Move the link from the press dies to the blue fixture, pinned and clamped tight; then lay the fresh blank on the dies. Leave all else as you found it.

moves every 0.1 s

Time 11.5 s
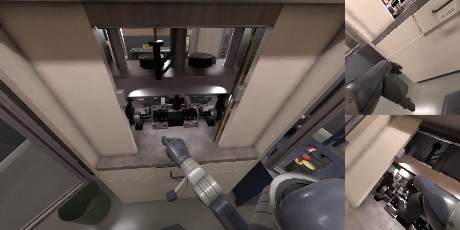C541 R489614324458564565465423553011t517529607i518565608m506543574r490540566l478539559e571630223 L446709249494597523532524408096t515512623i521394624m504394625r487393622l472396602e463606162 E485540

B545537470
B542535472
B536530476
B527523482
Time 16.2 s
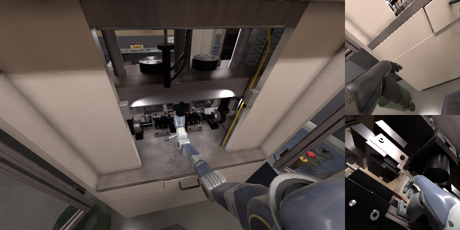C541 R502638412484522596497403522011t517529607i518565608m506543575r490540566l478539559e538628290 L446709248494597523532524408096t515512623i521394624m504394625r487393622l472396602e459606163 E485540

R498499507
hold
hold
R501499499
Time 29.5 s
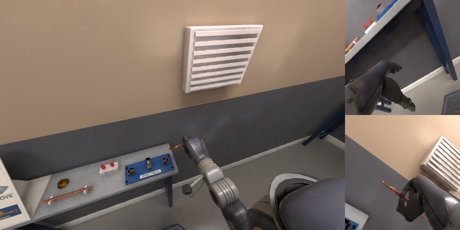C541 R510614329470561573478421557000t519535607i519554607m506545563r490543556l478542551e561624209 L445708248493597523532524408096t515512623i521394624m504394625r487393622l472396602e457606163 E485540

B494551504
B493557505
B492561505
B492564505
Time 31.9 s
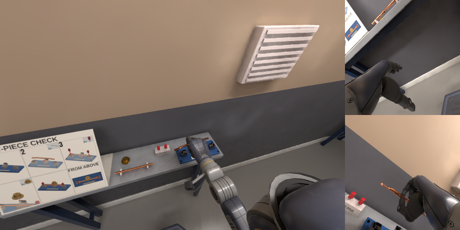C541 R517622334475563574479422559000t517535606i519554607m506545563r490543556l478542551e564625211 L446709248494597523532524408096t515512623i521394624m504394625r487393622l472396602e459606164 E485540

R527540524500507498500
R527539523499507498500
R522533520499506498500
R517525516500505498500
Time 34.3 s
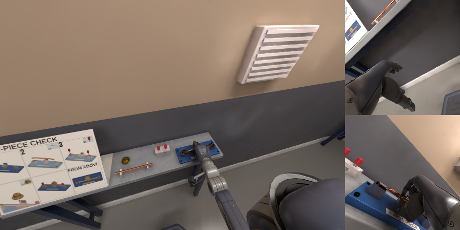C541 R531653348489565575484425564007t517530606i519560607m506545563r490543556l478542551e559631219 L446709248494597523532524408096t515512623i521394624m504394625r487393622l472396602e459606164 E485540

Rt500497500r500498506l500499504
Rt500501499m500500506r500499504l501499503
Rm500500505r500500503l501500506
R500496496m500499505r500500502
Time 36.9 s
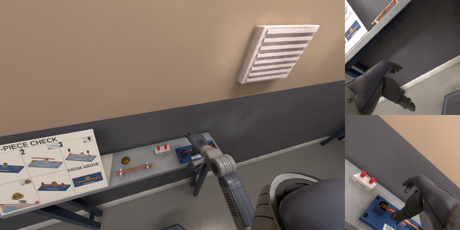C541 R521635341484588544468453583076t517499625i519600626m503579623r490540566l479540559e561635231 L446709248494597523532524408096t515512623i521394624m504394625r487393622l472396602e459606163 E485540

Rt498492498i504503499m503518500
hold
hold
Ri500501500
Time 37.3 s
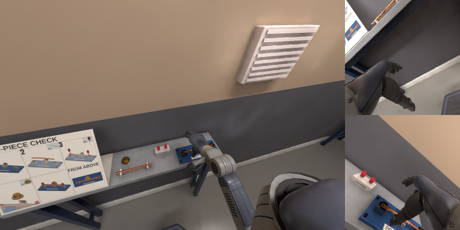C541 R521635341483588544468453583096t515488623i524605624m507607625r490540566l479540559e561635231 L446709248494597523532524408096t515512623i521394624m504394625r487393622l472396602e459606163 E485540

hold
hold
hold
R488502504496498498500t500511502i500494501m500494500
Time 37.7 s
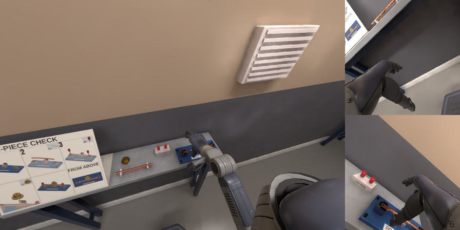C541 R520635341484589543468454583096t515488623i524606624m507607625r490540566l479540559e561635232 L446709248494597523532524408096t515512623i521394624m504394625r487393622l472396602e459606164 E485540

R476504507491496496500t500517502i500488501m500488500
R469506510489495494500t500516501i500487500m500488500
R466507511488494493500t500511500i500489500m500488500
R464507511487494493500t500510500i500488500m500488500
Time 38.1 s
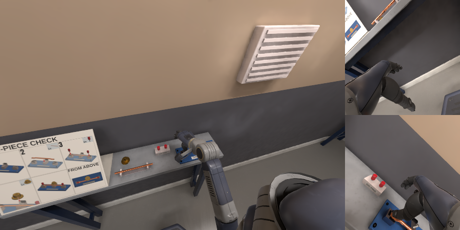C541 R507638345489596526458472586070t515506624i523590625m506592625r490540566l479540559e545640246 L446709248494597523532524408096t515512623i521394624m504394625r487393622l472396602e459606163 E485540

R464506510486494493500t500515500i500487500m500488500
R464506510486493493500t500514500i500488500m500488500
R466506510488494494500t500510500i500488500m500488500
R471505508490495495500t500508500i500489500m500488500e467487524
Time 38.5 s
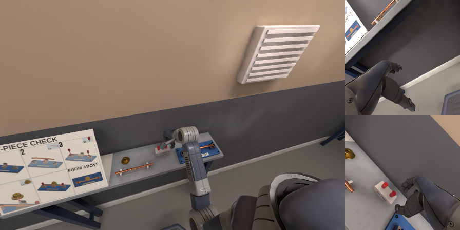C541 R492642349497600505448494585039t515521625i523574625m506576625r490540566l479540559e525636262 L446709248494597523532524408096t515512623i521394624m504394625r487393622l472396602e459606163 E485540

R479503506492496496500t500502500i500495500m500493500
R489501502496498498500t500503500i500496500m500495500
R498500500t500502499m500499500
Rt500507498i500496499m500497499r500500498l500500498
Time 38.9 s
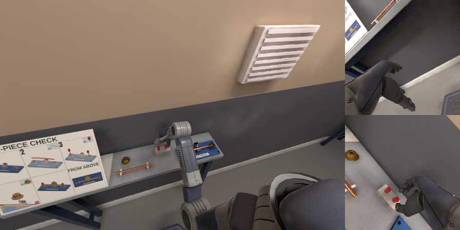C541 R487642350500600500446500584029t515525624i523569625m506570625r490540566l479540559e518633267 L446709248494597523532524408096t515512623i521394624m504394625r487393622l472396602e459606163 E485540

Rt500502500i500499500m500499500r500500499l500499500
Rt500505499i500498499m500497499r500500499l500500499
Rt500499500i500500501m500499500r500500501l500500501
Rt500498500i500501500
R501500499t500496501m500501501
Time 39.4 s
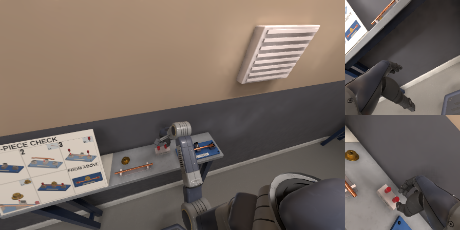C541 R487642350500600500446500584026t515527624i523567625m506568625r490540566l478539559e518633267 L446709248494597523532524408096t515512623i521394624m504394625r487393622l472396602e459606163 E485540

hold
hold
R501508500t500498500i500502500m500502500
R501517500
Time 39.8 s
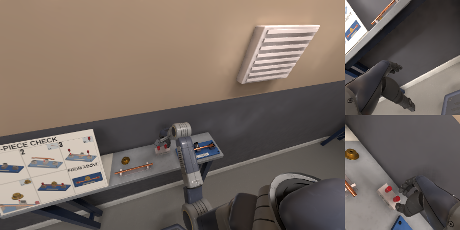C541 R488645350500600500446500584030t515524624i524569625m506570625r490540566l478539559e519634267 L446709248494597523532524408096t515512623i521394624m504394625r487393622l472396602e459606163 E485540

R501519499
R500515499
R500508499
hold
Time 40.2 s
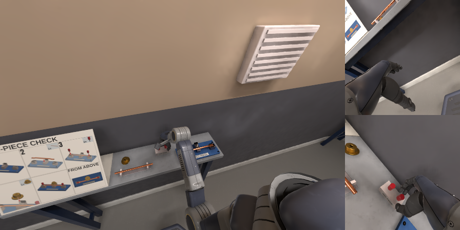C541 R488650350500600500446500584032t515523624i524570625m506571625r490540566l478539559e522635264 L446709248494597523532524408096t515512623i521394624m504394625r487393622l472396602e459606163 E485540

R501500499
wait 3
Rt500505500i500496500m500495500
hold
Rt500505500i500496500m500495500
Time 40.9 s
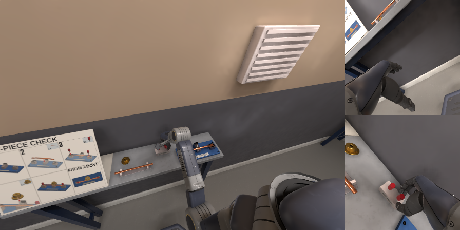C541 R488650350500600500446500584024t515527624i524567625m506566625r490540566l478539559e522635264 L446709248494597523532524408096t515512623i521394624m504394625r487393622l472396602e459606163 E485540

Rt500504500i500496500m500495500
Rt500504500i500496500m500495500
Ri500496500m500495500
Rt500504500i500496500m500495500
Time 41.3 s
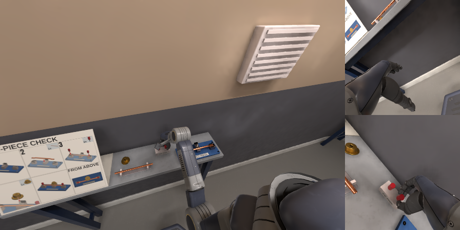C541 R488650350500600500446500584015t515531624i524562625m506561626r490540566l478539559e522635264 L446709248494597523532524408096t515512623i521394624m504394625r487393622l472396602e459606163 E485540

Rt500504500i500496500m500495500
Rt500499500i500496500m500497500
Rt500504499i500499500m500498499
Rt501512496i499496498m499495497r500500498l501500498
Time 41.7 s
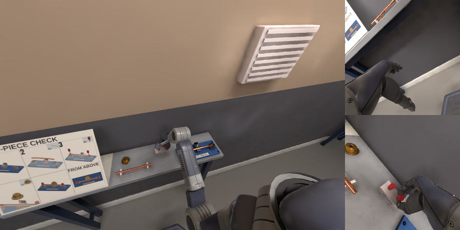C541 R488650350500600500446500584013t515532624i524560626m507558626r490540566l478539559e522635264 L446709248494597523532524408096t515512623i521394624m504394625r487393622l472396602e459606163 E485540

Rt502520493i499493497m499492496r500500497
R500495499t502520493i498491497m499491496l501500497
R500486499i498490497m500491496r500500497
R502477499t501517494i498489496r500500497l500500498
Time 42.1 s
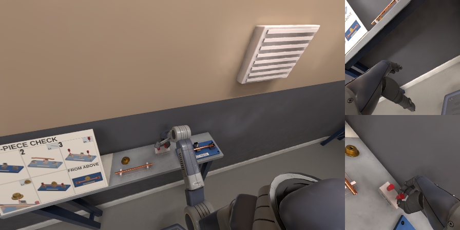C541 R488647350500600500446500584009t516536623i524561626m506557625r490540562l479539556e521635265 L446709248494597523532524408096t515512623i521394624m504394625r487393622l472396602e459606163 E485540

R504469500500499500500t501516494l500500498
R516472501500496500500r500500497l500500498
R534483503500491500500
R547492504500488500500r500501497l500501498
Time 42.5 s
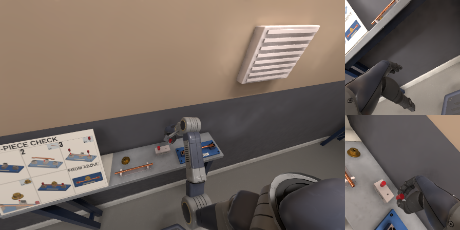C541 R498637351500600500438500579009t516535624i524561625m506557625r490540559l479540554e519632271 L447709248494597523532524408096t515512623i521394624m504394625r487393622l472396602e460606163 E485540

R551495504500488500500e506496517
R551496504500488500500
R549496503499487500500t500516494r500501498l500501498
R550496503499487500500
